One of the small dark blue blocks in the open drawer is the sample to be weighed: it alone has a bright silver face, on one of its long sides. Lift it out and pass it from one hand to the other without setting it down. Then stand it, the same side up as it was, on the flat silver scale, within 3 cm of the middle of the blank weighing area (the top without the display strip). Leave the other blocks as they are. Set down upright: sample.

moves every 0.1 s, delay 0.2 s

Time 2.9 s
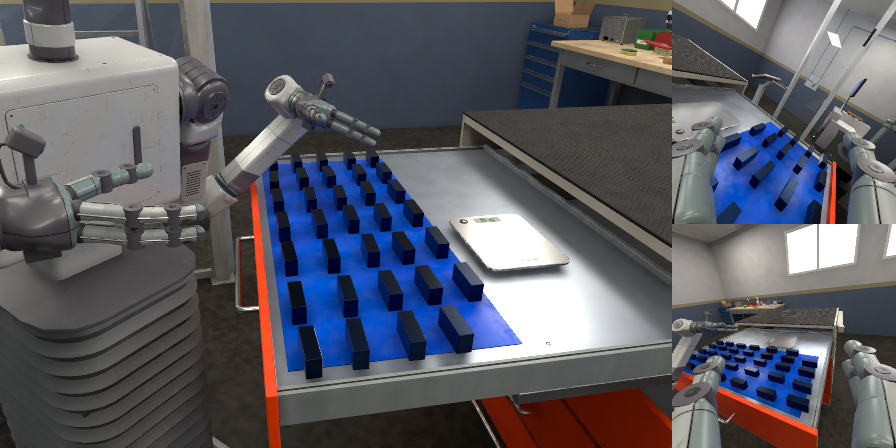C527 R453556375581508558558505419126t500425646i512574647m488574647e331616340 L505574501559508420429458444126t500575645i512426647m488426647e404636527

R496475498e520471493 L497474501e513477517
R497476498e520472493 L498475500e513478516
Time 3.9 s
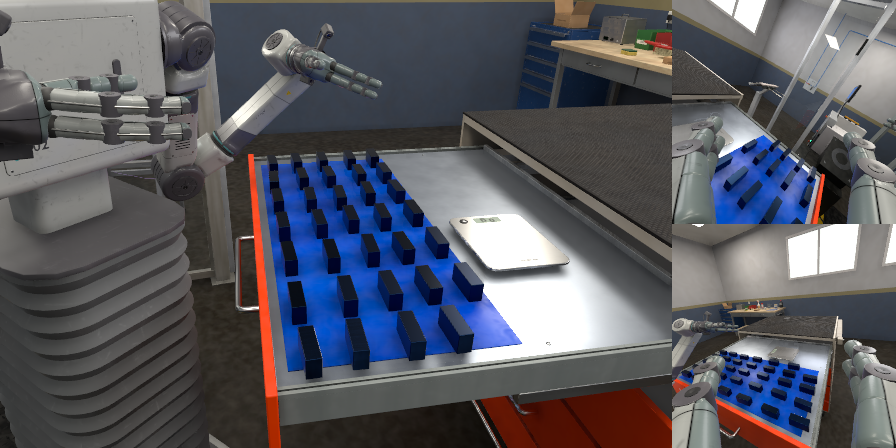C527 R453531376581508559559504419126t500425646i512574647m488574647e330590341 L505549502559508420429459443126t500575645i512426647m488426647e401612534

R497482498e521477496 L498481500e514479511
R497482497e520476496 L498481500e513478511
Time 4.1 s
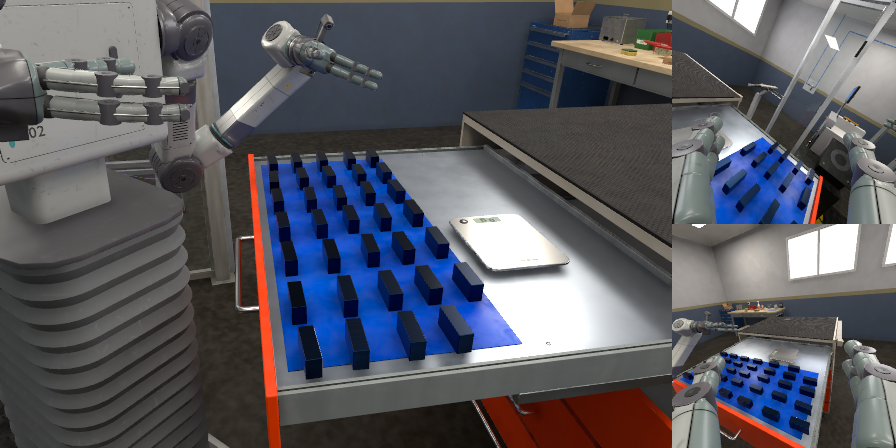C527 R453527376581508559558504419126t500425646i512574647m488574647e329586342 L505545502559508420429459444126t500575645i512426647m488426647e400607535

R497483498e520476496 L498481501e513478511
R497482498e520476496 L497480501e514478512
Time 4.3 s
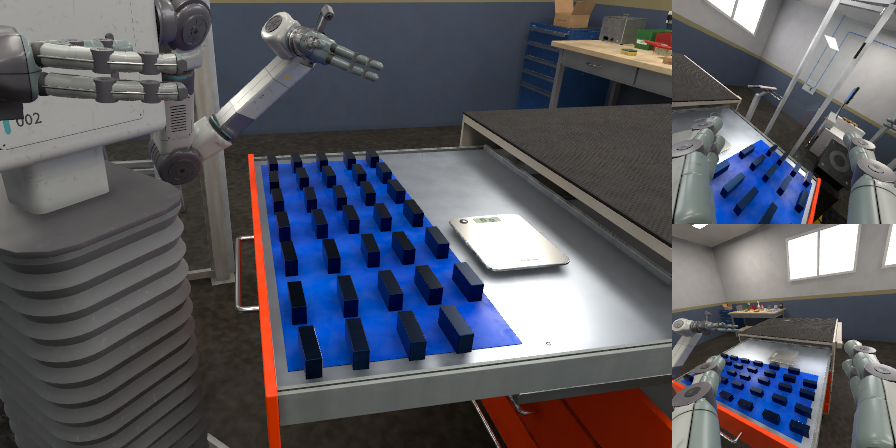C527 R453522376581508559558504419126t500425646i512574647m488574647e329581342 L505540502559508420428459444126t500575645i512426647m488426647e400603537

R497484497e520478496 L497483500e512478511
R497489497e519480498 L497487500e510479508
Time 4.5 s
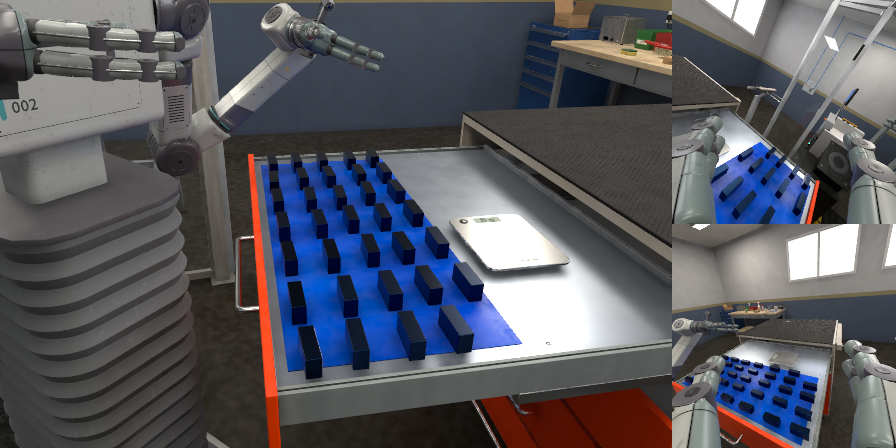C527 R453518376581508559559504419126t500425646i512574647m488574647e329576342 L505536502559508420429459443126t500575645i512426647m488426647e399598538

R496495497501500500500e519486498 L498493501e511485508
hold
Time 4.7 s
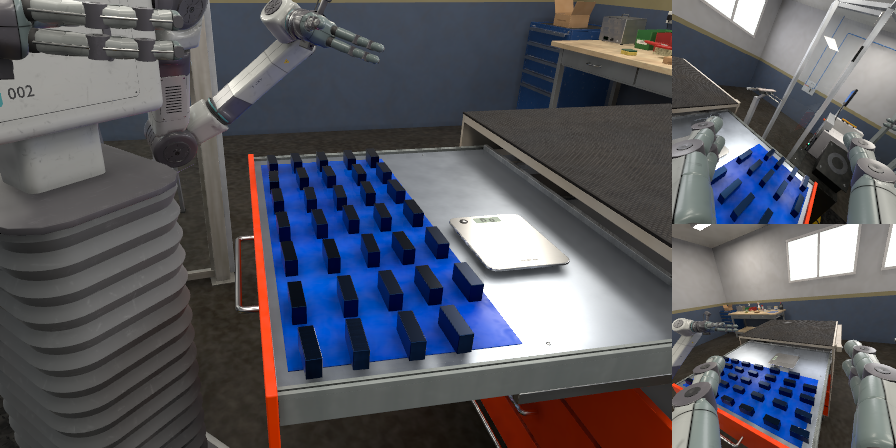C527 R453514376581508559558504419126t500425646i512574647m488574647e328571343 L505532502559508420429459444126t500575645i512426647m488426647e398593539

L497501500
L497500500500500500500
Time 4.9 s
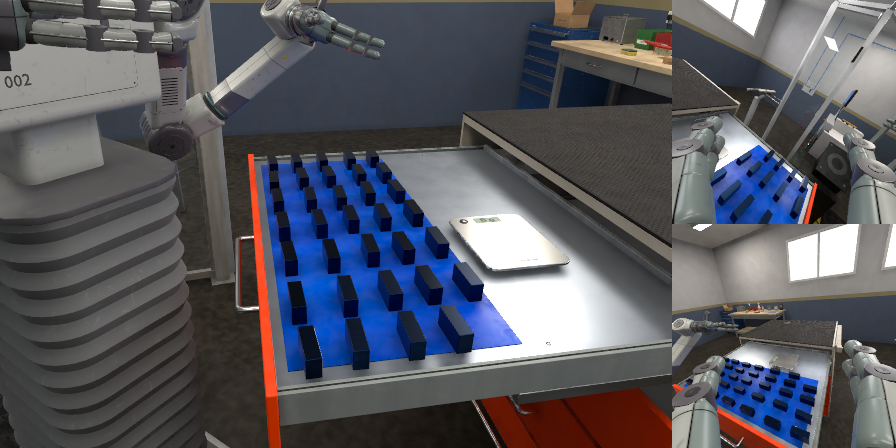C527 R453513375581508559559505419126t500425646i512574647m488574647e327568344 L505531502559508420429459443126t500575645i512426647m488426647e396589538

hold
hold
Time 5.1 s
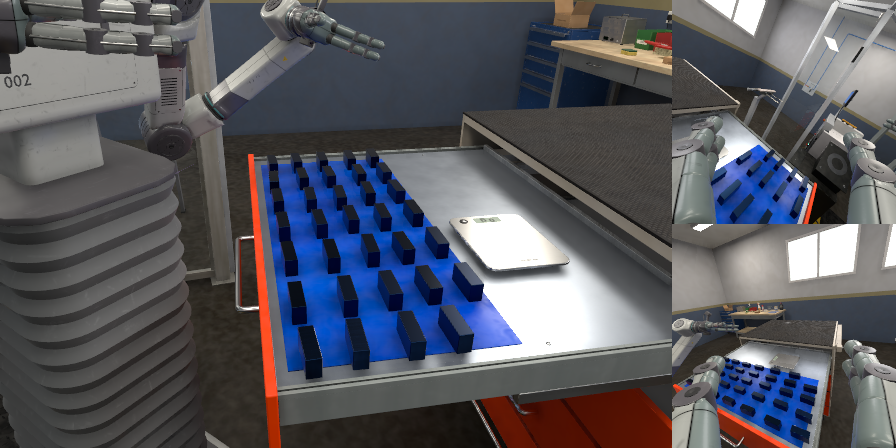C527 R453514375581508559559505419126t500425646i512574647m488574647e327569344 L505531502559508420429459443126t500575645i512426647m488426647e396588538

Re519492489
Re509479480
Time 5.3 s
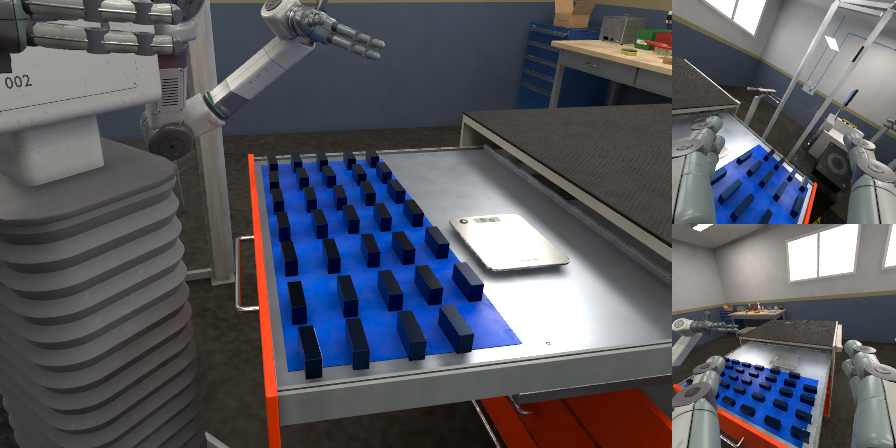C527 R454513375581508559559505419126t500425646i512574647m488574647e327569344 L505531502559509420429459443126t500575645i512426647m488426647e396589539

R495501497e502470475
R494502496e501467475
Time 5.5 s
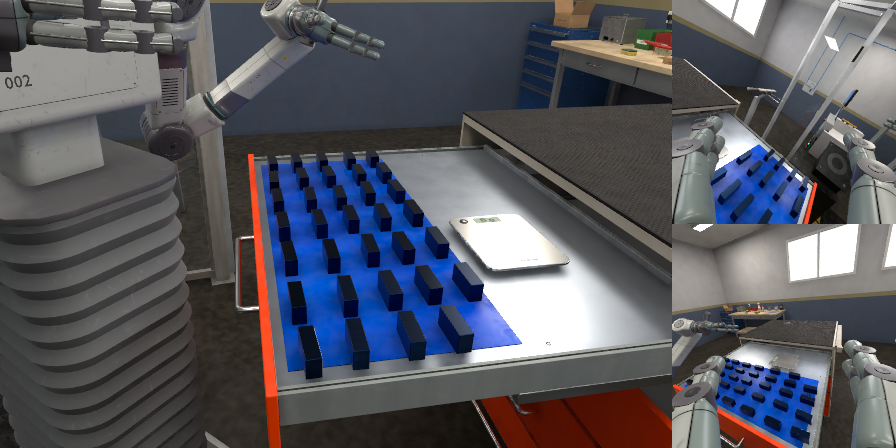C527 R453513376580508559559505419126t500425646i512574647m488574647e326568343 L505531502559508420429459443126t500575645i512426647m488426647e396589539

R494502496e503468477 L497500500
R494502496e506468479
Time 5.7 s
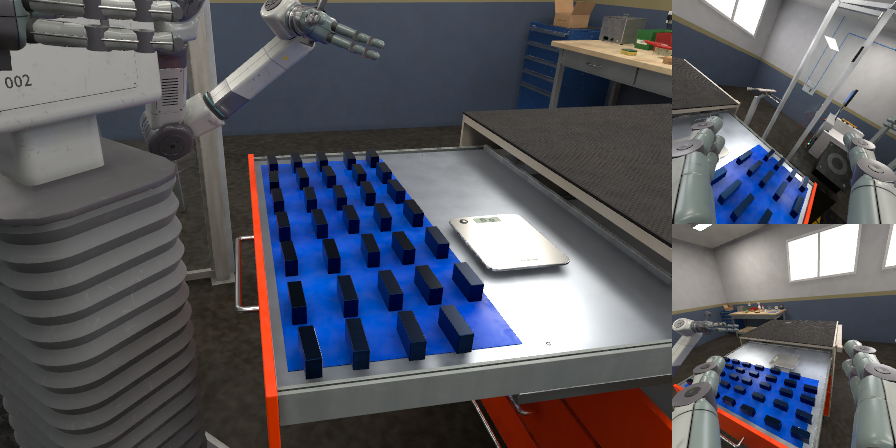C527 R453513376580508559559505419126t500425646i512574647m488574647e321561339 L505531502559508420429459443126t500575645i512426647m488426647e396589539

R494502496e509471482
R493502495e511474484
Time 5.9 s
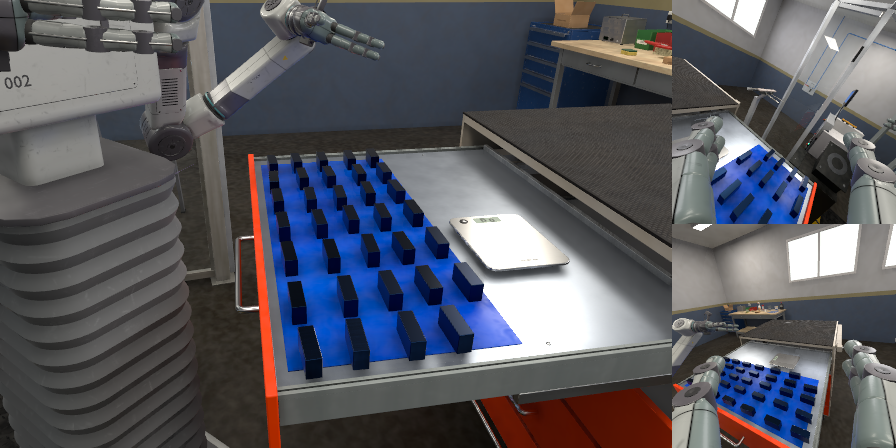C527 R453513375580509559559505419126t500425646i512574647m488574647e316553335 L505531502559508420429459443126t500575645i512426647m488426647e396589539

R492502495e512476485
Re513477486
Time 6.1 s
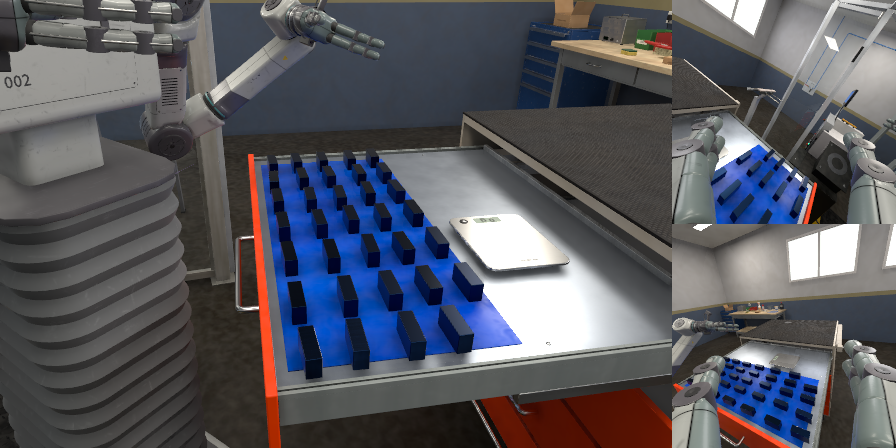C527 R453513375580509559559505419126t500425646i512574647m488574647e313545332 L505531502559508420429459443126t500575645i512426647m488426647e396588539

R491502495e514480488
Re517486490
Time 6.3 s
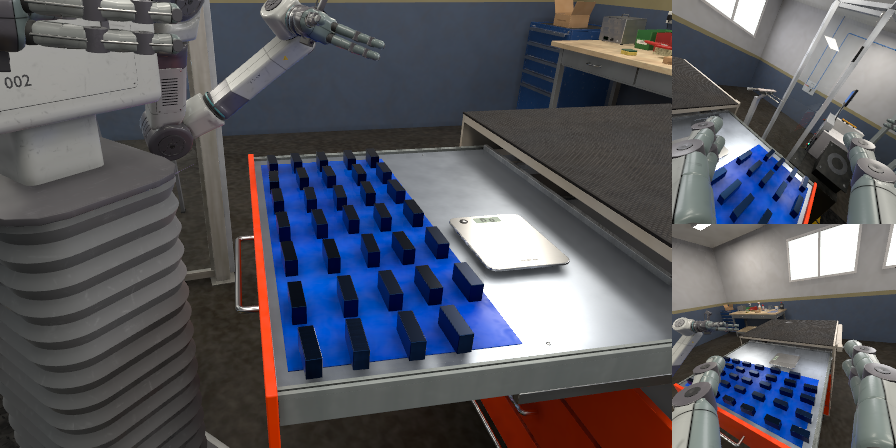C527 R453514375580509559559505419126t500425646i512574647m488574647e310538330 L505531502559508420429459443126t500575645i512426647m488426647e396589539

hold
R491501495
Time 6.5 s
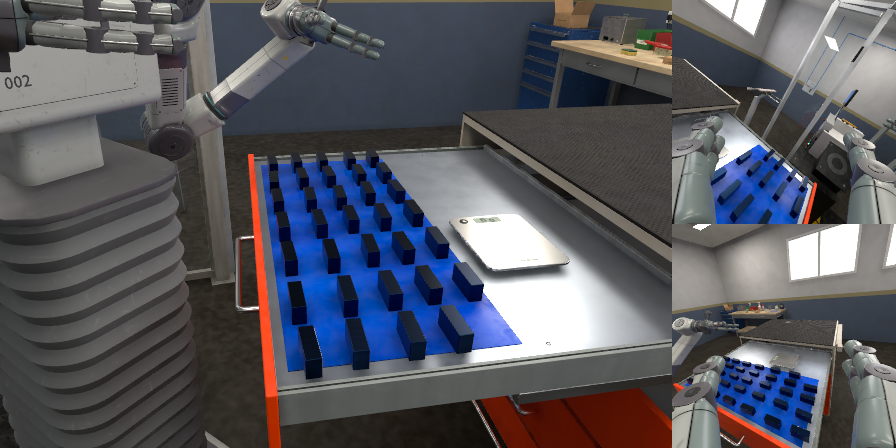C527 R453514375580509559559505419126t500425646i512574647m488574647e308530328 L505531502559508420429459443126t500575645i512426647m488426647e396589539

R491502495501501500500
hold
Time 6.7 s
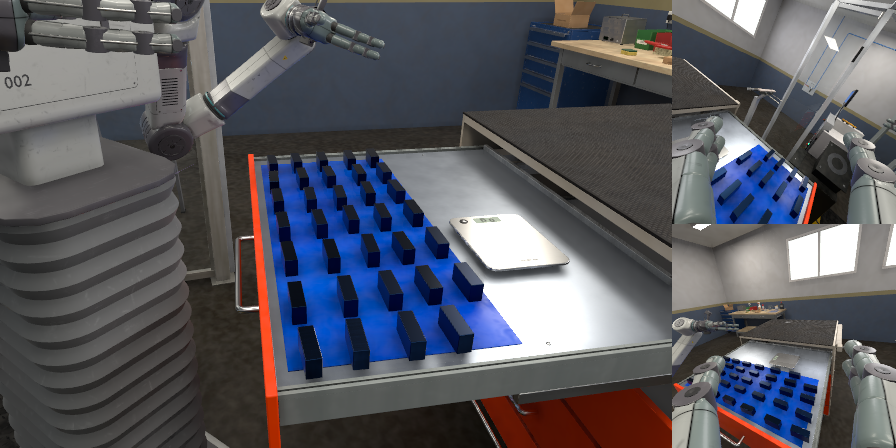C527 R453513375580509559559505419126t500425646i512574647m488574647e307526328 L505531502559508420429459443126t500575645i512426647m488426647e396589539

hold
R496508497501501499500t500504500i500496500m500496500
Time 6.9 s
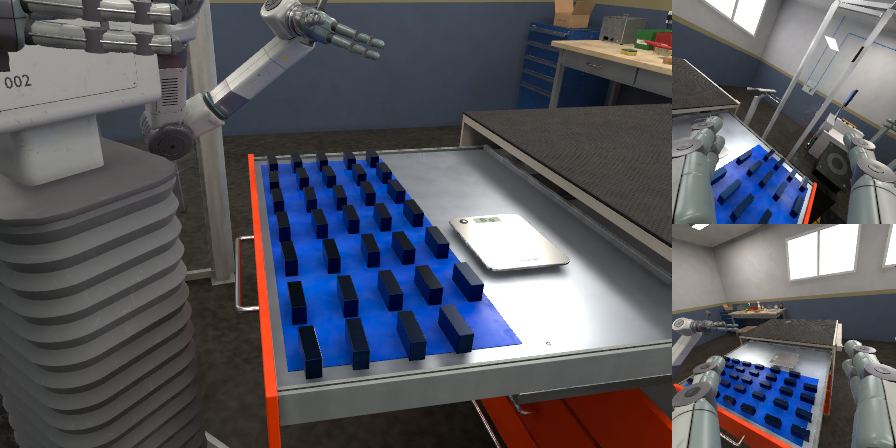C527 R453513375580509559558505419126t500425646i512574647m488574647e307526328 L505531502559508420429459443126t500575645i512426647m488426647e396589539

R501516499501503500500t500510500i500490500m500490500
R505523501502507503500t500512500i500489500m500489500
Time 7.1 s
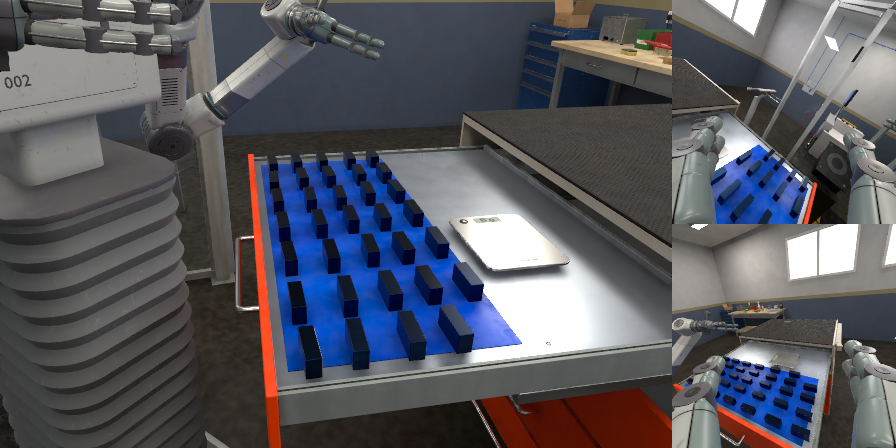C527 R454514375581509558558505419126t500425646i512574647m488574647e307526328 L505531502559508420429459443126t500575645i512426647m488426647e396589539

R508527502503510506500t500510499i500489499m500489499
R507526503503512507500t500508500i500489500m500489500
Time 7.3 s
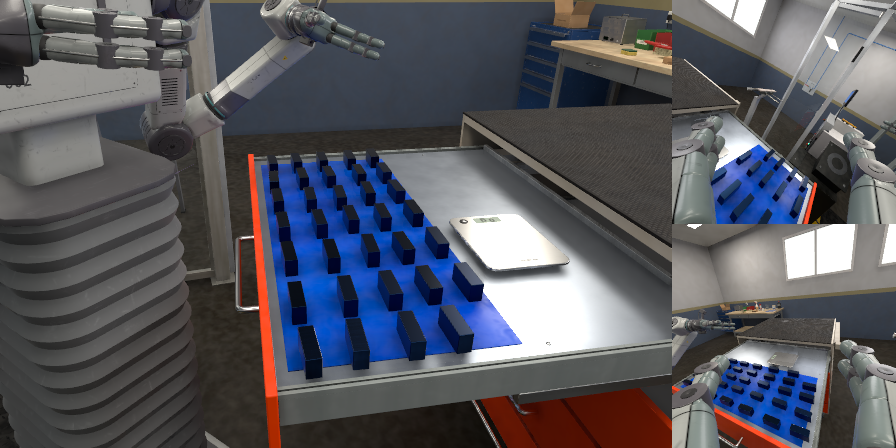C527 R456517376582510556556506417117t500432646i512566647m488566647e309528328 L505531502559508420429459443126t500575645i512426647m488426647e396589539

R506523502503513508500t500506500i500489500m500489500
R503518500503512507500t500505500i500488500m500488500
